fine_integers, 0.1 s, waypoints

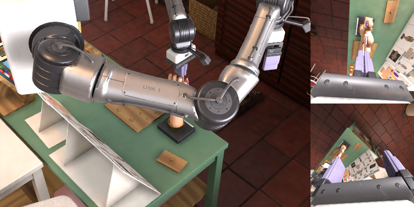R 590 -122 560, 0 0 -100, 0 -100 0, 94. L 410 145 301, 0 0 -100, -83 -56 0, 1. Camera 157 -1083 1350, 9 71 -69, 99 -14 -2
59038,-12178,55975,31411,-1,6,9400,41029,14525,30064,-27749,14646,-8,83

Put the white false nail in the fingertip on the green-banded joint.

59046,-12171,55973,31412,1,6,9400,41024,14533,29723,-27816,14658,-167,0
